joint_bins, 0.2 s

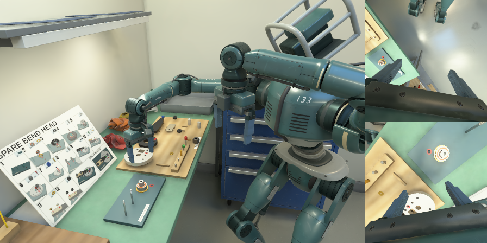R joints 92 46 -92 73 -89 90 -78, 558 -316 110, 1 0 -100, 96 27 1, 88. L joints 127 20 -98 88 -55 97 -112, 414 47 327, 0 0 -100, 0 100 0, 110. Torso joints 335. Base. Camera 853 519 662, -46 -78 -43, -85 52 -4

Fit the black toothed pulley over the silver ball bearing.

126 153 129 143 126 126 123 255 128 128 128 128 128 128 128 255 128 128 128 128
